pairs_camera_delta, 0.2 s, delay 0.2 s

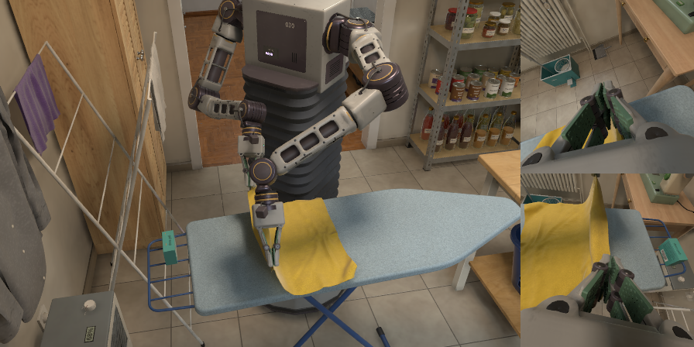R -31 27 1472, -2 99 -13, -99 0 16, 2. L 32 225 1203, 10 99 -10, -99 9 -7, 2. Camera 1917, -3 -80 -59

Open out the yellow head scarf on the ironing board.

R: position x=-51 y=+67 z=+35 rotation rx=+1.2 ry=+1.7 rz=+3.9 grip=-2 | L: position x=-52 y=+67 z=+37 rotation rx=+0.1 ry=-0.4 rz=-0.3 grip=+2
